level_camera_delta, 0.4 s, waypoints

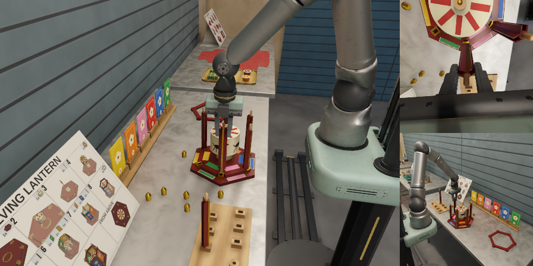R 73 497 830, 0 100 0, 99 0 -16, 26. Base. Camera 1514, 0 52 86, 100 0 0

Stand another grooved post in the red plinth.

R499502498500500500474
